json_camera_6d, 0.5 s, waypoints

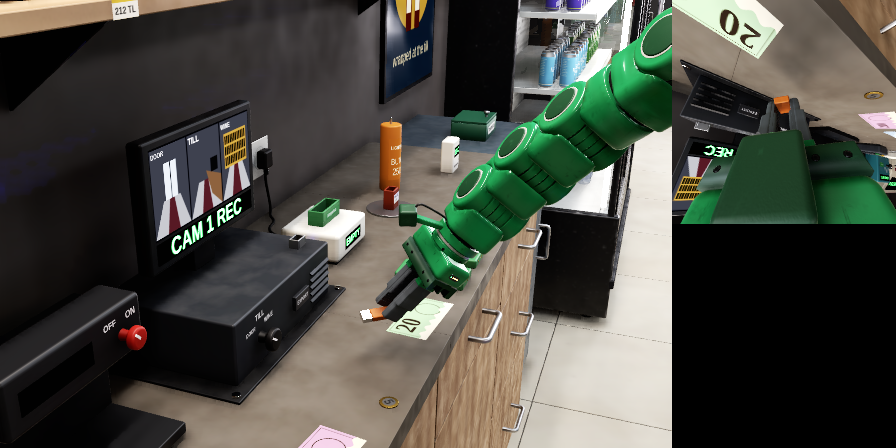R 80 120 1134, -63 70 34, 29 62 -73, 18. Camera 1487, 0 -93 -36
{"arm": {"position": [0.080, 0.120, 1.134], "rotation": [0.720, 0.363, 0.592, 0.288, 0.619, -0.730], "gripper": 0.018}}

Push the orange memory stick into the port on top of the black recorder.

{"arm": {"position": [0.057, 0.059, 1.151], "rotation": [0.401, -0.148, 0.904, 0.631, 0.760, -0.156], "gripper": 0.000}}
